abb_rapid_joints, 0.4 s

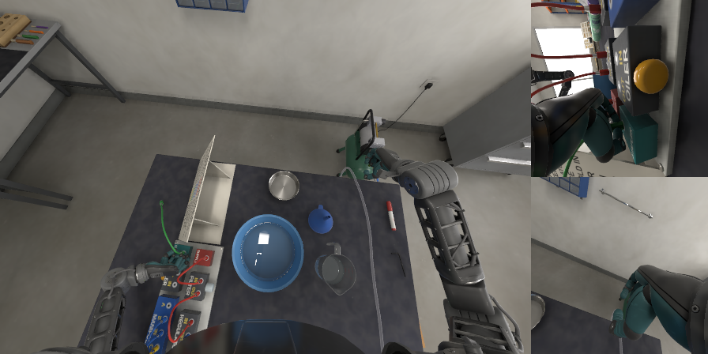R joints -7 45 6 127 34 -78 39, 471 -347 290, 4 16 -99, 97 -24 0, 12, tips 17 28 107, 17 66 107, 7 44 74, -10 41 66. L joints -46 18 25 97 -78 80 -7, 199 340 54, 77 -37 -53, 43 90 0, 1, tips 15 -36 105, 18 -59 108, 6 -45 63, -10 -43 56. Torso joints 468. Base. Head 0 69. Camera 217 0 856, 36 0 -93, 0 -100 0
T_ROB_R: MoveAbsJ [-6.9,44.7,5.8,127.4,34.3,-78.1,39.3], vmax, fine, tool0;
T_ROB_R: g_MoveTo 12.1;
T_ROB_R: Set_thumb [17.3,27.9,106.6];
T_ROB_R: Set_index [17.4,66.3,107.4];
T_ROB_R: Set_middle [6.5,43.6,74.2];
T_ROB_R: Set_ring [-10.2,40.5,65.7];
T_ROB_L: MoveAbsJ [-46.3,17.9,25.5,96.7,-77.9,80.1,-6.6], vmax, fine, tool0;
T_ROB_L: g_MoveTo 1.0;
T_ROB_L: Set_thumb [15.1,-36.4,105.2];
T_ROB_L: Set_index [18.1,-59.4,107.7];
T_ROB_L: Set_middle [6.3,-45.3,62.8];
T_ROB_L: Set_ring [-10.3,-43.1,56.0];
Set_torso [467.5];
Set_base [0.0,0.0,0.0];
Set_head [0.0,68.7];

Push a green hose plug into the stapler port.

T_ROB_R: MoveAbsJ [-6.9,44.7,5.8,127.5,34.3,-78.2,39.4], vmax, fine, tool0;
T_ROB_R: g_MoveTo 11.6;
T_ROB_R: Set_thumb [17.3,28.0,106.6];
T_ROB_R: Set_index [17.2,66.2,107.3];
T_ROB_R: Set_middle [6.5,43.7,74.3];
T_ROB_R: Set_ring [-10.2,40.7,64.9];
T_ROB_L: MoveAbsJ [-46.9,18.2,25.9,97.4,-77.9,80.0,-6.0], vmax, fine, tool0;
T_ROB_L: g_MoveTo 0.0;
T_ROB_L: Set_thumb [19.5,-52.1,96.2];
T_ROB_L: Set_index [22.1,-42.1,96.6];
T_ROB_L: Set_ring [-10.3,-43.0,56.1];
